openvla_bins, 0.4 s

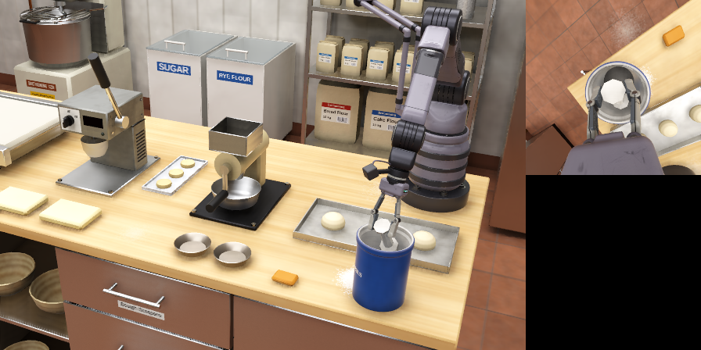R 255 110 1360, -23 95 21, -75 -31 58, 35. Camera 1801, 2 -89 -45

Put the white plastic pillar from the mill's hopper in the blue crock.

127 182 155 128 128 128 1
